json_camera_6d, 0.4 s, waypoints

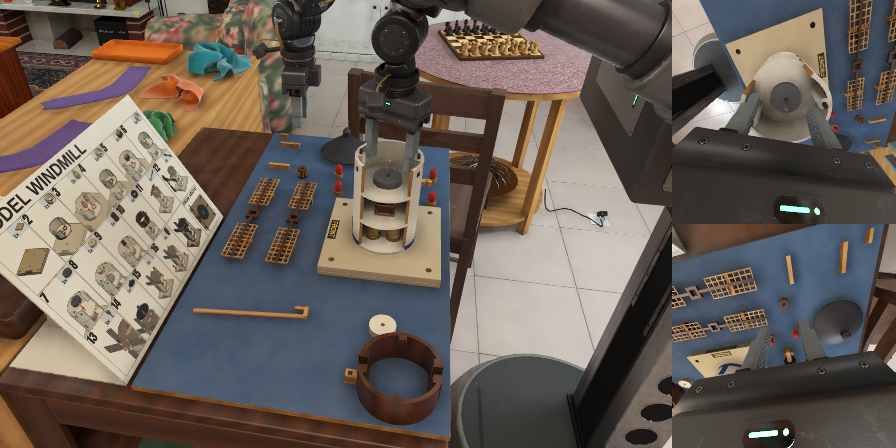R -78 -230 1117, -1 79 61, 14 -60 79, 40. L 93 -116 891, -1 79 61, -78 -39 49, 65. Base. Camera 661, 1 -79 -61
{"right": {"position": [-0.078, -0.230, 1.117], "rotation": [-0.991, -0.089, 0.103, 0.136, -0.601, 0.788], "gripper": 0.040}, "left": {"position": [0.093, -0.116, 0.891], "rotation": [-0.625, 0.470, -0.624, -0.781, -0.388, 0.490], "gripper": 0.065}, "base": [0.000, 0.000, 0.000]}

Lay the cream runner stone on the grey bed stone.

{"right": {"position": [-0.078, -0.230, 1.116], "rotation": [-0.991, -0.095, 0.099, 0.136, -0.602, 0.787], "gripper": 0.040}, "left": {"position": [0.086, -0.075, 0.795], "rotation": [-0.625, 0.471, -0.623, -0.781, -0.387, 0.490], "gripper": 0.065}, "base": [0.000, 0.000, 0.000]}
